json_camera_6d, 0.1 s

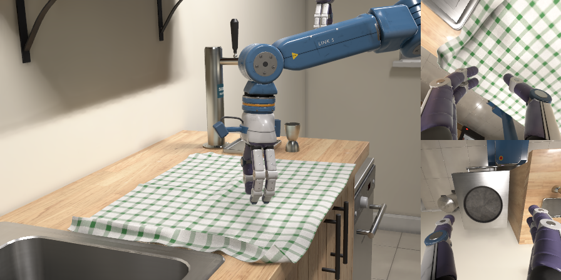R 378 -361 1930, 4 97 23, -41 23 -89, 126, tips 0 -75 146, 12 74 147, -12 74 147. L 82 94 1082, -3 98 17, -24 -18 95, 43, tips 0 31 146, 12 -30 147, -12 -30 147. Camera 1340, -4 -97 -23
{"right": {"position": [0.378, -0.361, 1.930], "rotation": [0.913, 0.060, -0.402, -0.405, 0.229, -0.885], "gripper": 0.126, "thumb": [0.000, -0.075, 0.146], "index": [0.012, 0.074, 0.147], "middle": [-0.012, 0.074, 0.147]}, "left": {"position": [0.082, 0.094, 1.082], "rotation": [-0.970, 0.017, -0.242, -0.242, -0.176, 0.954], "gripper": 0.043, "thumb": [0.000, 0.031, 0.146], "index": [0.012, -0.030, 0.147], "middle": [-0.012, -0.030, 0.147]}}

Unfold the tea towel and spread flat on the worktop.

{"right": {"position": [0.378, -0.361, 1.930], "rotation": [0.913, 0.060, -0.402, -0.405, 0.228, -0.885], "gripper": 0.126, "thumb": [0.000, -0.075, 0.146], "index": [0.012, 0.074, 0.147], "middle": [-0.012, 0.074, 0.147]}, "left": {"position": [0.081, 0.078, 1.143], "rotation": [-0.984, 0.062, -0.169, -0.179, -0.215, 0.960], "gripper": 0.044, "thumb": [0.000, 0.031, 0.146], "index": [0.012, -0.030, 0.147], "middle": [-0.012, -0.030, 0.147]}}
